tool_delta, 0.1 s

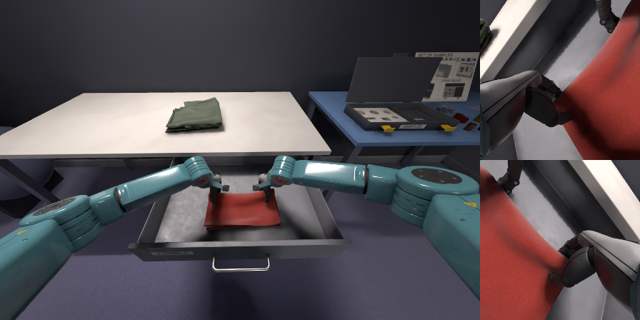R 102 548 386, 3 98 -20, -17 20 96, 29, tips 15 24 124, 21 68 125, 4 68 125. L -100 548 382, -3 98 -21, -14 -21 -97, 29, tips 15 -25 124, 21 -68 125, 4 -68 125. Base. Head 0 42. Camera 1243, 0 67 74, 100 0 0

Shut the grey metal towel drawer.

R500505499500500500504t500499500i500503500m500503500 L499495499500500500505t500501500i500498500m500498500
